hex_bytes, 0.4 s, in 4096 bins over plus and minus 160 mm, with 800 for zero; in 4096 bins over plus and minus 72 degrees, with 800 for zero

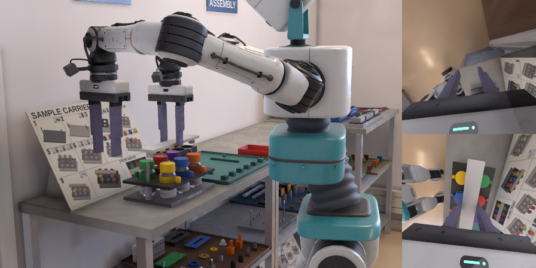R -91 286 1537, 0 100 1, -86 0 50, 43. L -228 250 1242, 0 100 0, -77 0 64, 54. Base. Camera 446, 0 17 99, 100 2 0

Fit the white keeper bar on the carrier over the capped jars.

85580785F800800800BCF8317F87F6800800800935800800800
